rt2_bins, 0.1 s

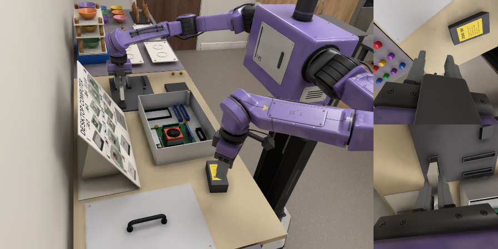R 616 -302 97, 0 0 -100, -100 1 0, 14. L 400 300 171, 0 -1 -100, -71 -70 0, 40. Base. Camera 702 753 740, -28 -73 -62, -95 30 8

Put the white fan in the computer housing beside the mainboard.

0 123 137 137 128 128 128 254 128 128 128 128 128 128 147 128 128 128
